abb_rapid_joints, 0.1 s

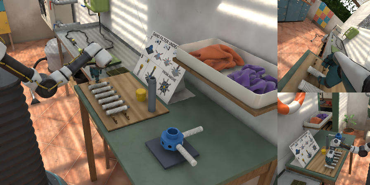R joints 32 2 82 46 -97 -63, 537 -106 88, 4 15 -99, 24 96 16, 36, tips 15 22 124, 21 72 125, 4 72 125, -13 73 122, -28 75 109. Torso joints 430. Base. Camera -169 -1293 832, 56 64 -53, 75 -66 -1
MoveAbsJ [32.0,1.9,82.5,46.5,-97.2,-63.1], vmax, fine, tool0;
g_MoveTo 35.6;
Set_thumb [15.0,21.5,124.3];
Set_index [20.7,72.3,125.1];
Set_middle [3.5,71.9,125.4];
Set_ring [-12.8,72.6,121.7];
Set_little [-27.9,74.6,109.4];
Set_torso [430.1];
Set_base [0.0,0.0,0.0];

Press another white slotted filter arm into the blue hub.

MoveAbsJ [32.4,1.2,80.6,45.1,-96.4,-64.4], vmax, fine, tool0;
g_MoveTo 35.5;
Set_thumb [14.9,21.6,124.3];
Set_index [20.7,72.9,125.0];
Set_middle [3.5,72.3,125.0];
Set_ring [-12.8,72.1,121.4];
Set_little [-27.0,73.9,109.5];
Set_base [0.2,0.0,0.0];
